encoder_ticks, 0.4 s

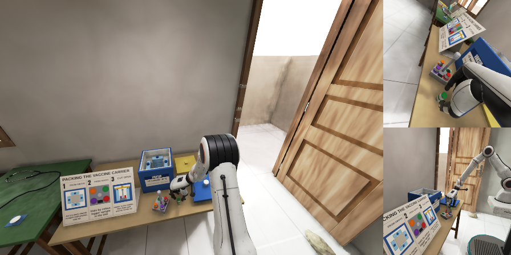R joints 9 35 116 58 43 -139, 574 53 66, -1 0 -100, 50 86 0, 19, tips 21 38 176, 22 95 178, 9 61 105, -14 57 93, -30 56 84. Torso joints 525. Base. Camera 29 129 900, 84 -26 -47, -30 -96 0
2149,2441,3363,2707,2534,463,19,21,38,176,22,95,178,9,61,105,-14,57,93,-30,56,84,525,0,0,2048

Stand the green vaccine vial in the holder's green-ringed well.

2149,2454,3362,2728,2529,442,7,21,45,176,22,84,179,9,62,105,-14,57,94,-30,57,84,525,0,0,2048
